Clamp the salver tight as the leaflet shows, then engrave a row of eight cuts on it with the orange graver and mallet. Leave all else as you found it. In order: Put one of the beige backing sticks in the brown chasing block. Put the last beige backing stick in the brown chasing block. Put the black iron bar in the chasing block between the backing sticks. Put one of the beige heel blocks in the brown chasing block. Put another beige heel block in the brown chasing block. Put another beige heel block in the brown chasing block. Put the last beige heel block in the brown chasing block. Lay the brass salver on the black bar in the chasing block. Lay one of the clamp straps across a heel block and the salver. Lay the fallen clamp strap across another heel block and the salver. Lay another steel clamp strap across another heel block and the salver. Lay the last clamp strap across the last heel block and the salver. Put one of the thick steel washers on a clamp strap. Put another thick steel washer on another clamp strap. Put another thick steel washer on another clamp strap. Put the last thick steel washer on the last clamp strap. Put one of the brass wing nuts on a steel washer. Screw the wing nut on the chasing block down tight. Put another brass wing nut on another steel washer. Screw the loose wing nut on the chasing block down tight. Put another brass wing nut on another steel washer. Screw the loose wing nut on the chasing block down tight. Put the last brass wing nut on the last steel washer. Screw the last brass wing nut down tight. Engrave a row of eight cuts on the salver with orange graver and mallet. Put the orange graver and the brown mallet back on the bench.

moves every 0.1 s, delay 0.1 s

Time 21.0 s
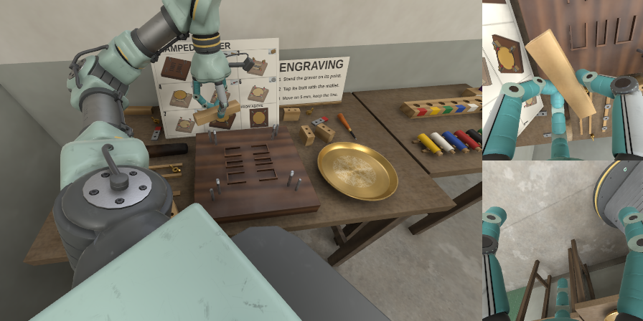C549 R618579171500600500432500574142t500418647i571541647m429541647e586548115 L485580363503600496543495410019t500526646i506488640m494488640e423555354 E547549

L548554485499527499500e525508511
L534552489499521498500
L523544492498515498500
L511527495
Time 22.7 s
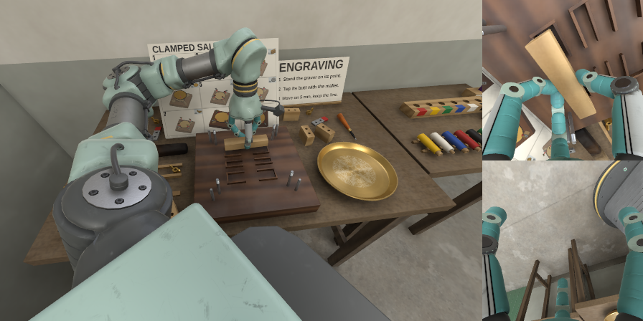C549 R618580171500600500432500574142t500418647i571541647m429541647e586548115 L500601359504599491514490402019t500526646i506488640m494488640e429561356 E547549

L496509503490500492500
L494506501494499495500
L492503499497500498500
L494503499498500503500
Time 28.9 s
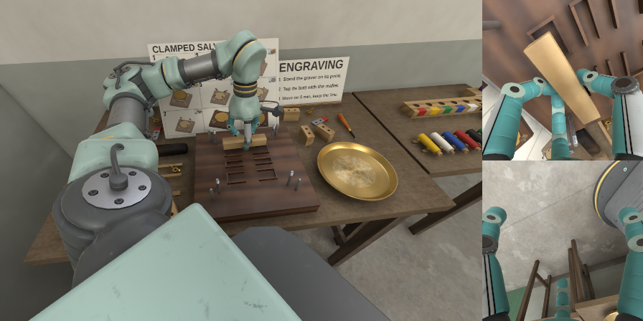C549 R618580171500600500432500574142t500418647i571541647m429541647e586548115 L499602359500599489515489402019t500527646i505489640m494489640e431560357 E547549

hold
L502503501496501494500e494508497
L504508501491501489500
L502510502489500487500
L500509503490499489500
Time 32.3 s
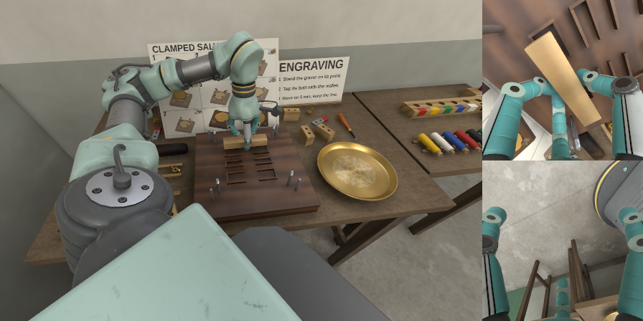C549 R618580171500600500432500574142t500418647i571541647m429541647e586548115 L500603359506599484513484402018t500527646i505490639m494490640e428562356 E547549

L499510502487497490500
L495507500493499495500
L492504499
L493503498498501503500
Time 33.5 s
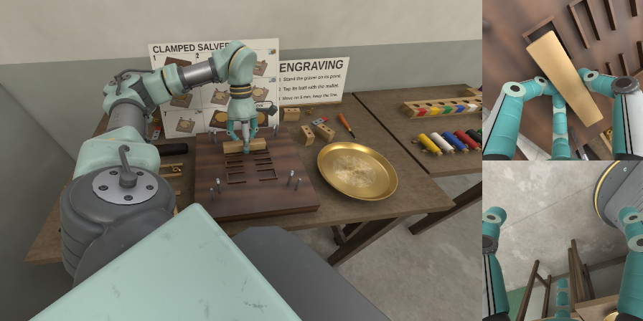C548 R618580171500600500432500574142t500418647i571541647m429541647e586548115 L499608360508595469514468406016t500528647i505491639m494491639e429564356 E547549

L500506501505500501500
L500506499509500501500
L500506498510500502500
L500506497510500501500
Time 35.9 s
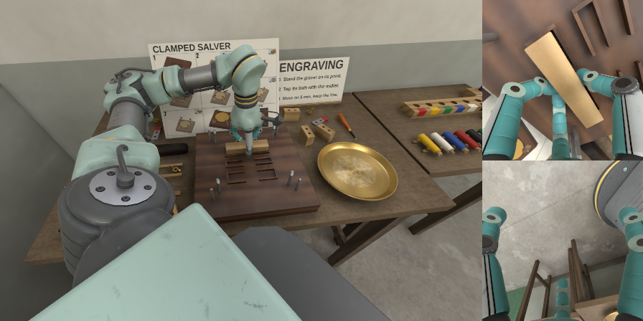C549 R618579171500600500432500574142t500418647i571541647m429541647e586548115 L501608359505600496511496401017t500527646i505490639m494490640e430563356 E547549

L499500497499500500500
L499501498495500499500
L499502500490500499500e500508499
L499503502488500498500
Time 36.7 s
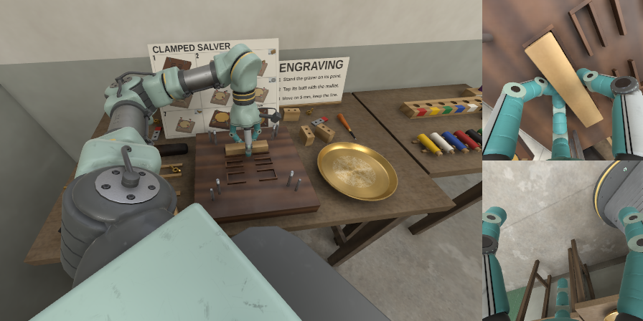C549 R618580171500600500432500574142t500418647i571541647m429541647e586548115 L501609359507598482511481402017t500528647i504490639m494491640e430566355 E547549

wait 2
Lt500487496i495507496m506507496
Lt500499500i499500500m501500500
Lt500501500i501499500m499499500
L499501499t500502499i502499500m498498500
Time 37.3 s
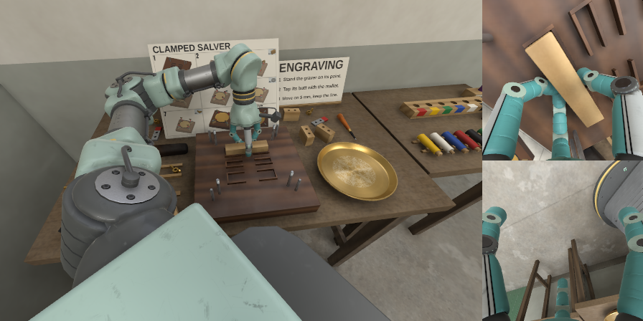C549 R618580171500600500432500574142t500418647i571541647m429541647e586548115 L501609359507598481511481402019t500530648i505490639m493491640e430566356 E547549

Lt500502499i504498500m497498500
Lt500506499i514494503m488494503
Lt500507499i521492506m480492506
Lt500503500i525490508m475490508
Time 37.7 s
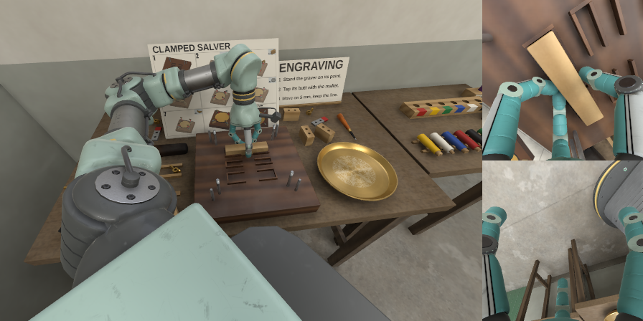C549 R618580171500600500432500574142t500418647i571541647m429541647e586548115 L501609359507598481511481402028t500535646i509487639m490489639e430565355 E547549

Lt500498500i526491508m474490508
Li525493506m474491507
Li524494505m474491506
Li521496504m474492506
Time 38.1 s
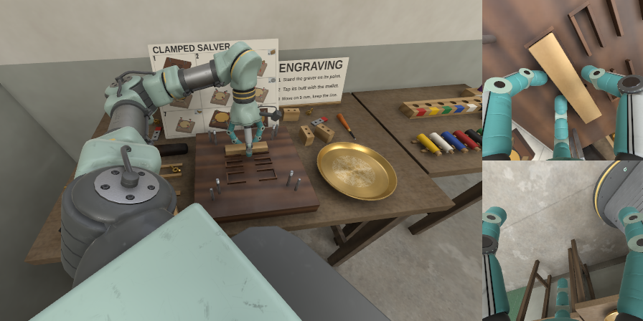C548 R618580171500600500432500574142t500418647i571541647m429541647e586549116 L501608359507598482510482402048t500535646i528482645m477485643e430565356 E547549

L498501500m475492505
L498490499i512496503m476491505
L495477500499495501500i506497502m477491504
L492465501500486500500i492501500m484492503
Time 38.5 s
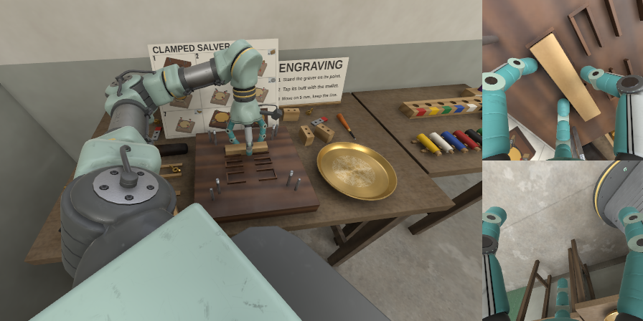C548 R618580171500600500432500574142t500418647i571541647m429541647e586548115 L501606359506598482511481402070t500534646i545479649m460481648e430564356 E547549

L487456503501473500500i485504498m506501500
L482453505502460501500i486504498m517506498
L477454506503450502500i491503498m518507497
L474456508503445502500
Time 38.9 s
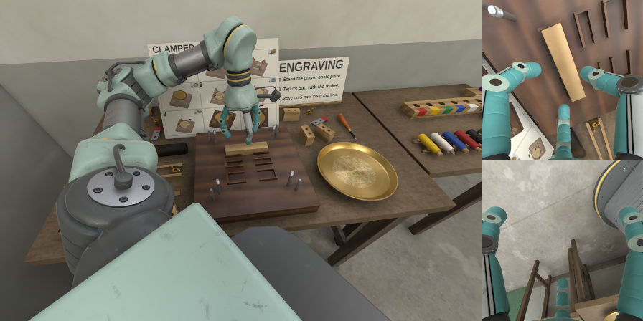C549 R618580171500600500432500574142t500418647i571541647m429541647e586548115 L497592360511598486541483410060t500534646i532482647m462480648e425558355 E547549

L472461509503443503500m505502499
L469467510502443503500
L465475511501443504500
L460482513501442504500m501500500
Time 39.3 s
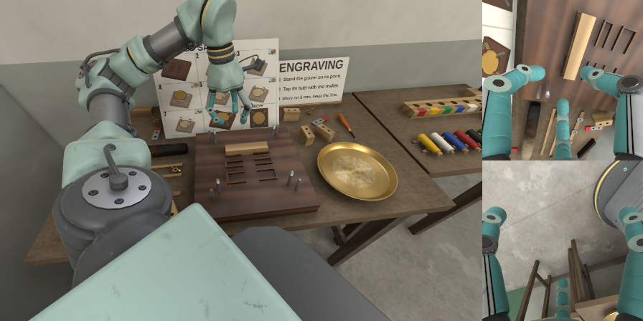C549 R618580171500600500432500574142t500418647i571541647m429541647e586548115 L488580364513599497587487453053t500534646i530483646m470483647e418553351 E547549

L456489515500442504500
L454494516500442504500
L452497517499443504500
L452498517499443504500
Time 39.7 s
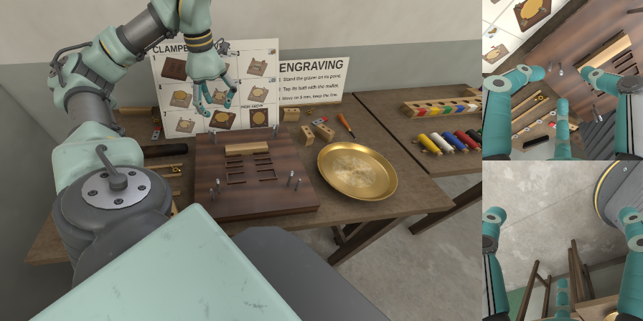C549 R618580171500600500432500574142t500418647i571541647m429541647e586548115 L474577369508600504598491517052t500534646i530483646m470483647e409549345 E547549

L451499518498443504500
L451499517498443503500
L451500518497443503500
L451499518497443502500e483485482
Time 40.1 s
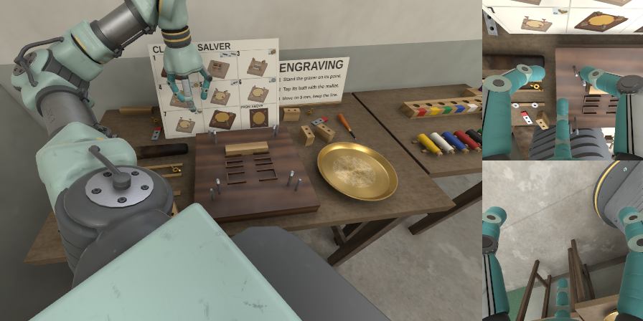C549 R618580171500600500432500574142t500418647i571541647m429541647e586548115 L458576375501600504567496574052t500534646i530483646m470483647e401545338 E547549

L451499518496443502500e485482483
L451499517496443501500e486478482
L451498517497443501500
L451498518497442500500
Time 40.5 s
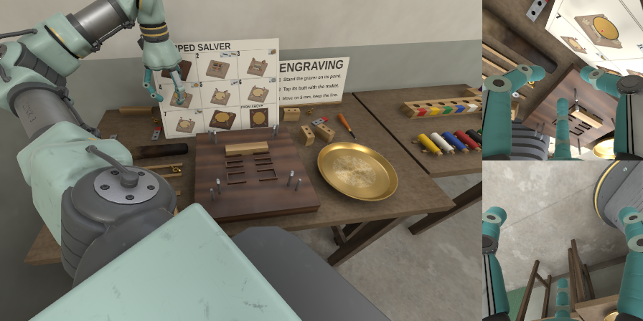C549 R619580171500600500432500574142t500418647i571541647m429541647e587548115 L442577381498600499508501600052t500534646i530483646m470483647e396539333 E547549

L451498518497442499500
L450499518497442499500
L450499518497443498500
L450499517498443498500
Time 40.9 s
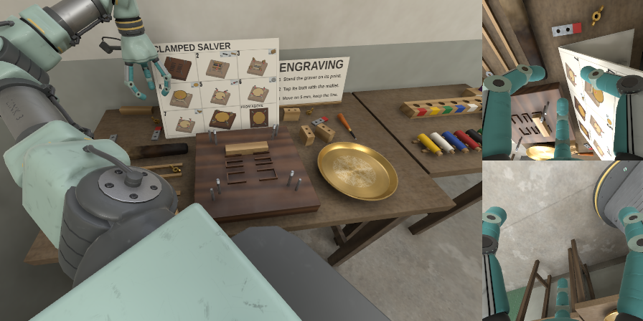C549 R619579171500600500432500574142t500418647i571541647m429541647e587548115 L426576387502600494445506583052t500534646i530483646m470483647e394537330 E547549

L450499517498443497500
L450499516499443497500e498498498
L452499518499443497500
L455498520500443497500
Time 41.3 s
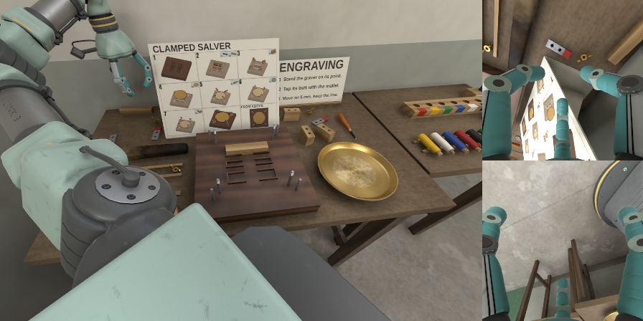C549 R619579171500600500432500574142t500418647i571541647m429541647e587548115 L410576393509599495406510532052t500534646i530483646m470483647e394537329 E547549

L463499525501444497500
L474501532502444497500e516505518
L485508535502445497500e518507520
L491520533502444497500e512510513
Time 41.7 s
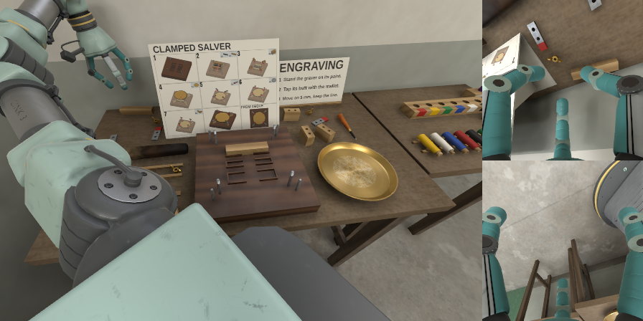C549 R619579171500600500432500574142t500418647i571541647m429541647e587548115 L398577403514599504406514469052t500534646i530483646m470483647e399539335 E547549

L495530528503444497500e502516505
L496536524504445498500
L497538522504446498500
L498541521504445499500
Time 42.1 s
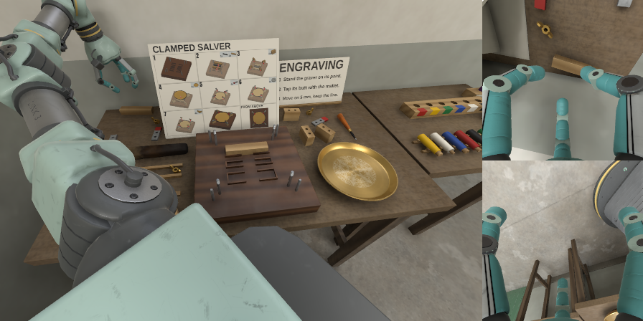C549 R619580171500600500432500574142t500418647i571541647m429541647e587548115 L396587412511598514443518420052t500534646i530483646m470483647e399544336 E547549

L499542520504448499500
L500539515504460500500
L500531509503474499500
L499519503
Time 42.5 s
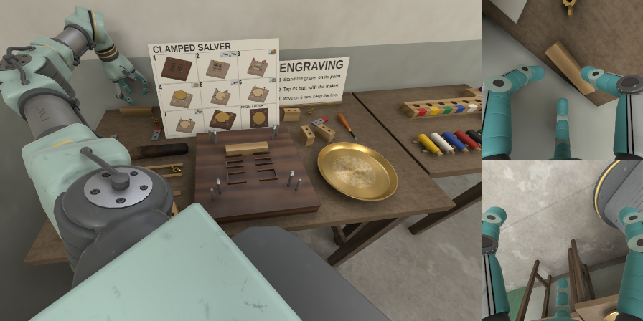C549 R619580171500600500432500574142t500418647i571541647m429541647e587548115 L395601419501598521491522403052t500534646i530483646m470483647e399547336 E547549

hold
L500501499500498500500
hold
hold
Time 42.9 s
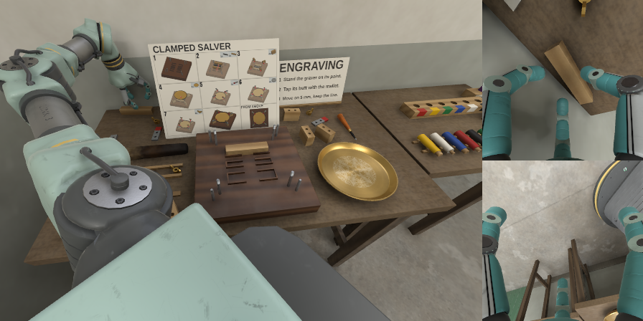C549 R619580171500600500432500574142t500418647i571541647m429541647e587548115 L395605420500597522499522403052t500534646i530483646m470483647e399547336 E547549

L497504503501498500500
L494510507501497500500
L492515509501496500500
L492517509501496500500
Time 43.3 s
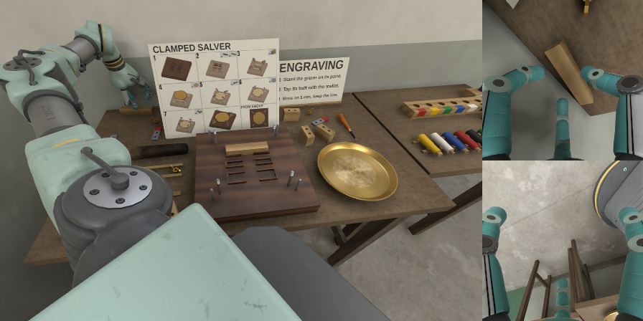C549 R619580171500600500432500574142t500418647i571541647m429541647e587548115 L394607421500597523501523403052t500534646i530483646m470483647e401548338 E547549

L495517506
L496516503
L498514500
L499512499
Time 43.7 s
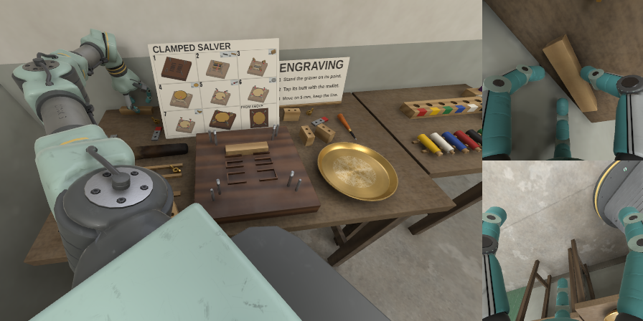C549 R619580171500600500432500574142t500418647i571541647m429541647e587548115 L393613423499597523504523403052t500534646i530483646m470483647e403550340 E547549

L500507499
hold
hold
hold
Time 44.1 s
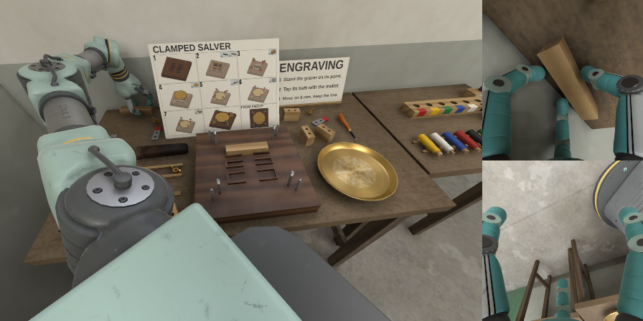C549 R619580171500600500432500574142t500418647i571541647m429541647e587548115 L392616423499597523504523403052t500534646i530483646m470483647e403551340 E547549

hold
hold
L500498498
L501498498
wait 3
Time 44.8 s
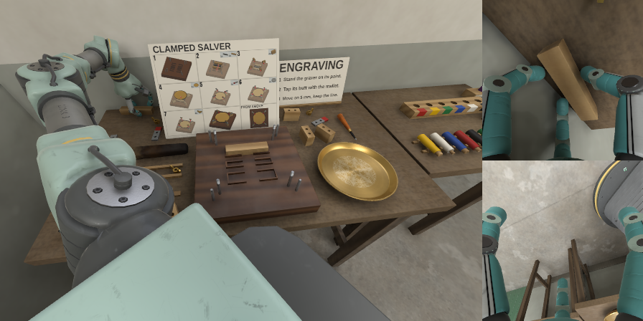C549 R619580171500600500432500574142t500418647i571541647m429541647e587548115 L393616423499597523504523403052t500534646i530483646m470483647e403550340 E547549

Lt500496500i497502500m504502500
Lt500489500i490506500m510506500
Lt500489500i490506500m510506500
Li493504500m507504500
Lt500494497i492505496m509506495
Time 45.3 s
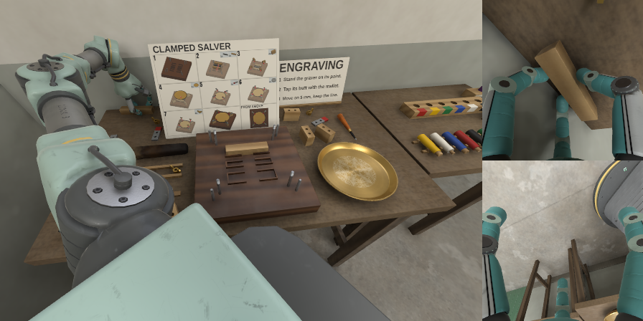C549 R619580171500600500432500574142t500418647i571541647m429541647e587548115 L393616423499597523504523403037t500527647i522486647m478486647e403550340 E547549

Lt500485492i483511489m518512488
Lt500478488i476516483m524516483
Li482514487m518514487
L500496498t500476489i485514490m515514490
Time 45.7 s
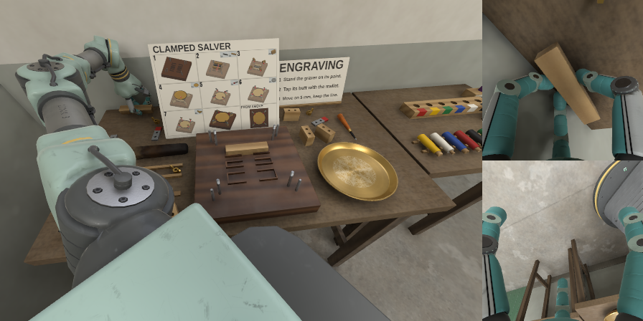C549 R619580171500600500432500574142t500418647i571541647m429541647e587548115 L393616423499597523504523403020t500527646i508489640m493489640e403550340 E547549

L500488495t500475489i491514493m510514493
L501478491
L502465483m508515493
L503457476
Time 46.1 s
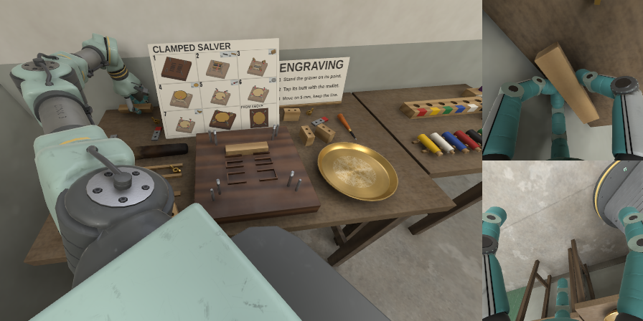C549 R619580171500600500432500574142t500418647i571541647m429541647e587548115 L393612422499597523504523403019t500527646i507489640m495488640e400548337 E547549

L503455474
L503461477i492515492m508516492
L502474485e490493488
L501486492
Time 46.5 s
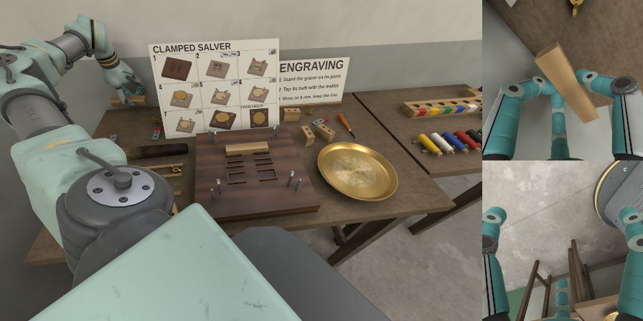C549 R619580171500600500432500574142t500418647i571541647m429541647e587548115 L394599414499597524504524403019t500527646i507489640m495489640e394542330 E547549

hold
Li492516492m507517492
hold
hold
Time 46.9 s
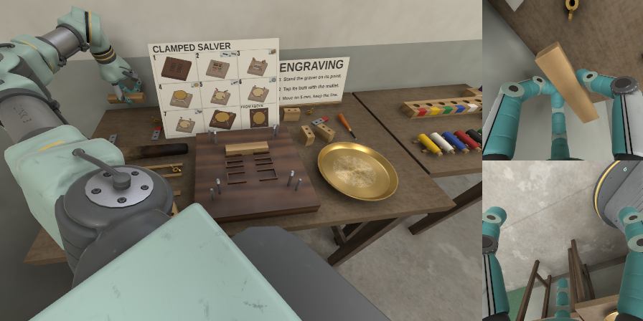C549 R619579171500600500432500574142t500418647i571541647m429541647e587548115 L394597413499597523504523403019t500527646i507489640m494489640e393542329 E547549

hold
L504489495499505500500i493516492
L510477491498511500500
L519461484496519501500i494517493m506517492
L527452477494526501500
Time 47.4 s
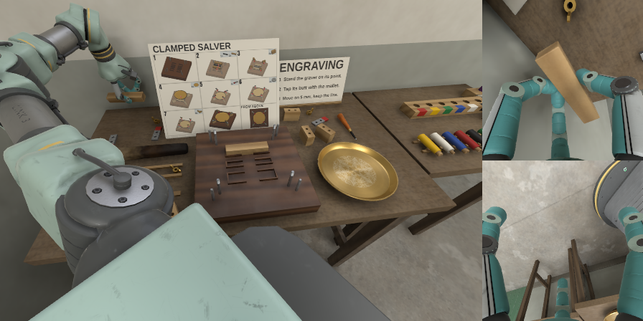C549 R619579171500600500432500574142t500418647i571541647m429541647e587548115 L396593412501598522498522403019t500527646i507489640m494489640e393540328 E547549

L536452470493532501500
L544460463493535502500
L551473458493535502500e495485489
L555486455493534503500t500474488i495517493m505518492
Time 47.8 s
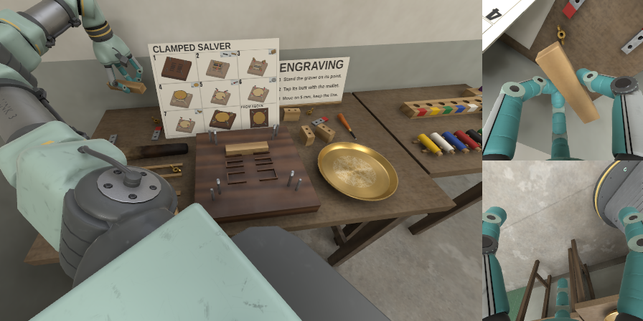C549 R619579171500600500432500574142t500418647i571541647m429541647e587548115 L408578402505599514463515408018t500527646i507490641m494489640e392534326 E547549

L556494453494534503500
L557500452494533504500
L555507453494533504500
L553513455495532504500
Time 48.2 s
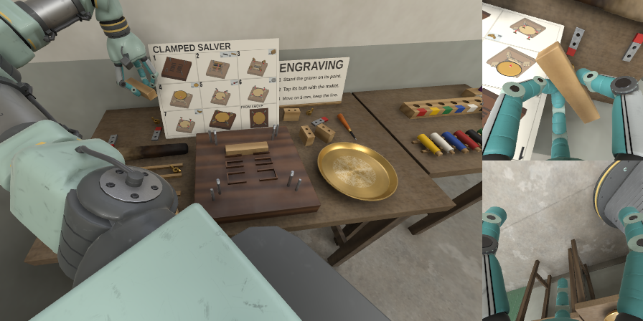C549 R619580171500600500432500574142t500418647i571541647m429541647e587548115 L427577387504600506431507428018t500528646i506490641m494490640e391531324 E547549

L544516463496527504500
L533515472497521503500i496517494m504518493
L519510483
L509505491499506500500
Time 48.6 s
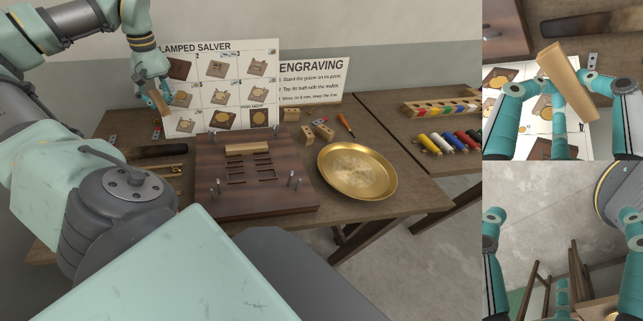C549 R619580171500600500432500574142t500418647i571541647m429541647e587548115 L441582375500600501412500452018t500528646i506490641m494490641e392532326 E547549

Lt500475488i489513490m511513490
hold
hold
hold
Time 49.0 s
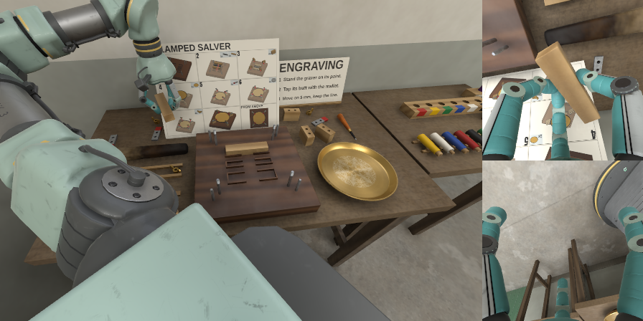C549 R619580171500600500432500574142t500418647i571541647m429541647e587548115 L442583374500600500411500454019t500527646i506489641m494489641e392532326 E547549

hold
hold
L499499500
hold
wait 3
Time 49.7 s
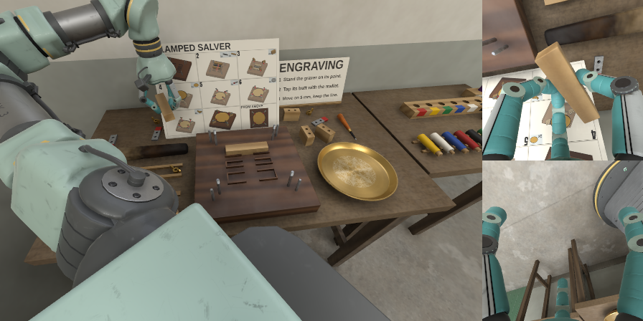C549 R619580171500600500432500574142t500418647i571541647m429541647e587548115 L442583374500600500411500454018t500527646i506489640m494489640e392532326 E547549

B500499504
B501498511
B502496519
L500499499 B502495526
B503493534
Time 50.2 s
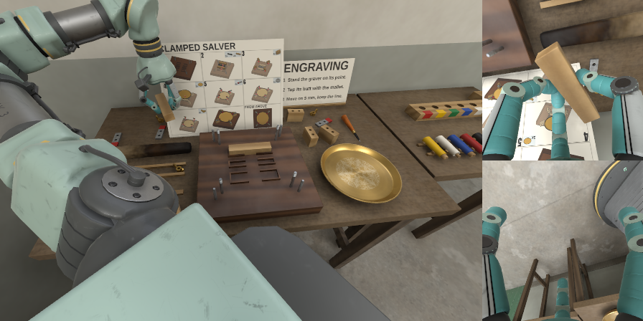C549 R619580171500600500432500574142t500418647i571541647m429541647e588548116 L442583374500600500411500454018t500527646i506489640m494489640e391533324 E547549

B504492542
B504490549
B505489555
B506488561
